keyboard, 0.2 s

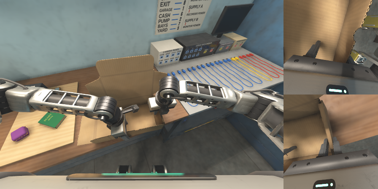R 81 445 236, -4 99 10, 98 2 20, 16. L -76 479 154, 19 98 -3, 19 -7 -98, 66. Base. Head 0 52. Camera 497, 0 79 62, 100 0 0

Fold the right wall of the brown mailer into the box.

R> r1 x8
